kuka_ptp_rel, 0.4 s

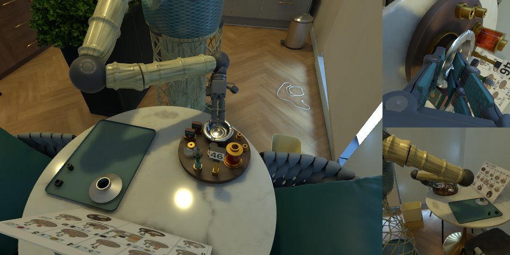R joints 64 27 75 126 10 109 25, 579 -5 820, 75 -21 -63, 61 -17 78, 16. Torso joints 716. Camera 1169 -229 1431, -68 13 -72, 22 98 -3

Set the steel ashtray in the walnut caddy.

PTP_REL {A1 -0.47, A2 0.04, A3 -0.48, A4 -1.11, A5 -0.14, A6 -1.28, A7 0.27}
GRIP(8.3)
